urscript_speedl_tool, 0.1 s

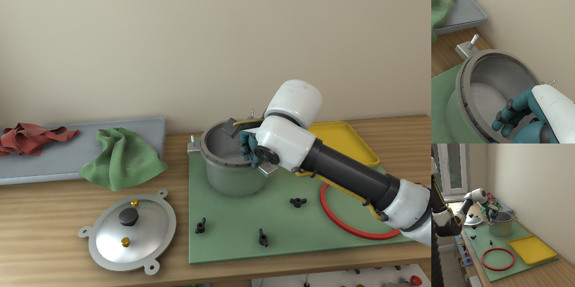R 69 410 450, 0 100 0, -32 0 95, 13, tips 15 32 125, 24 59 126, 6 60 126, -10 40 66, -21 39 59. Base. Camera 1321, -3 62 78, 100 5 0

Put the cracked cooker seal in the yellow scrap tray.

speedl(in_tool([0.000, 0.000, 0.000, 0.00, 0.00, 0.00]), a=5)
rq_move(235)
set_thumb([0.000, -0.023, 0.001])
set_index([0.000, -0.022, 0.000])
set_middle([0.000, -0.020, 0.000])
set_ring([0.000, 0.000, 0.000])
set_little([0.000, 0.000, 0.000])
set_base([0.000, 0.000, 0.00])
